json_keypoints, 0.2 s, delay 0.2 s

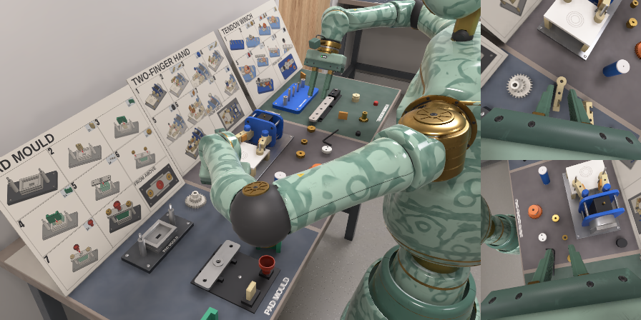R 436 -212 953, -1 46 -89, 100 1 -1, 30. L 498 201 856, 17 -46 -87, -94 -35 0, 29. Base. Camera 71 906 1539, 40 -71 -58, -87 -49 0
{"right": {"points": [437.8, -266.5, 1059.6, 411.2, -211.8, 953.2, 460.9, -211.2, 952.7]}, "left": {"points": [477.5, 255.9, 961.1, 475.1, 192.5, 856.4, 520.6, 209.7, 856.3]}, "base": [0.0, 0.0, 0.000]}

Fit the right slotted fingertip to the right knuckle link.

{"right": {"points": [437.8, -266.6, 1059.4, 411.2, -211.9, 953.0, 460.9, -211.3, 952.4]}, "left": {"points": [475.2, 256.5, 943.1, 474.0, 192.8, 838.6, 519.6, 210.0, 838.9]}}
